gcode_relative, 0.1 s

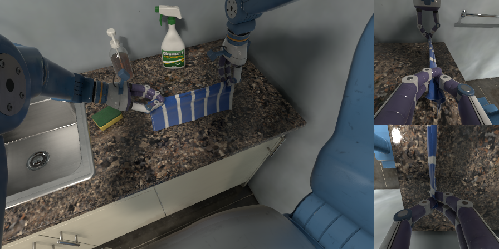R 550 -341 172, 0 0 -100, 100 3 0, 0, tips 0 -9 145, 12 3 146, -12 2 147. L 546 -104 174, -16 -89 -44, -99 17 1, 0, tips 0 3 146, 12 1 145, -12 -6 148. Camera 147 -28 631, 52 -22 -82, -38 -92 1

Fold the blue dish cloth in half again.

G4 P0
